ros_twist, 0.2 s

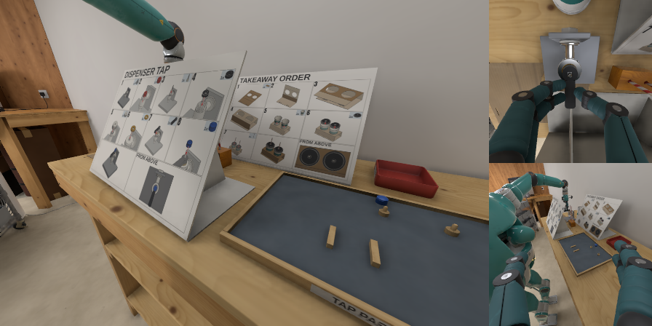R 335 -249 1169, 11 95 -29, 99 -13 -3, 126, tips 0 -75 146, 12 74 147, -12 74 147. L 403 652 987, -2 0 -100, 22 -98 0, 11, tips 0 14 145, 12 -15 146, -12 -14 147. Base. Head 48 22. Camera 170 69 1059, 62 69 -37, 74 -67 0

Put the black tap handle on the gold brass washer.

right_twist: {linear: {x: 0.000, y: 0.000, z: 0.000}, angular: {x: 0.00, y: 0.00, z: 0.00}}
right_gripper: {position: 0.126}
right_thumb: {thumb_x: 0.000, thumb_y: 0.000, thumb_z: 0.000}
right_index: {index_x: 0.000, index_y: 0.000, index_z: 0.000}
right_middle: {middle_x: 0.000, middle_y: 0.000, middle_z: 0.000}
left_twist: {linear: {x: -0.001, y: 0.000, z: -0.011}, angular: {x: 0.00, y: 0.00, z: 0.00}}
left_gripper: {position: 0.000}
left_thumb: {thumb_x: 0.000, thumb_y: 0.000, thumb_z: 0.000}
left_index: {index_x: 0.000, index_y: 0.000, index_z: 0.000}
left_middle: {middle_x: 0.000, middle_y: 0.000, middle_z: 0.000}
cmd_vel: {linear: {x: 0.000, y: 0.000}, angular: {z: 0.00}}
head: {pan: 0.00, tilt: 0.00}
